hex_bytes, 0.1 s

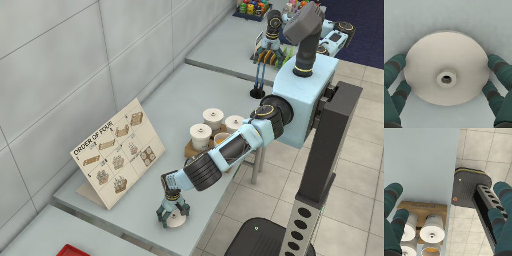R 374 988 1614, 0 100 0, 93 0 -36, 104, tips 18 -60 131, 19 60 131, -19 60 131, -19 -60 131. L -69 1311 943, 0 100 0, -84 0 -55, 89, tips 19 51 131, 19 -54 131, -19 -54 131, -19 51 131. Base. Camera 1325, 0 66 75, 100 0 0

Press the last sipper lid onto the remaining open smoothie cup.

80080080080080080010E8008008008008008008008008008008008007FD7FB7AC80080080058B8027ED7F08008277EA8008277EA8007D07E9800800800
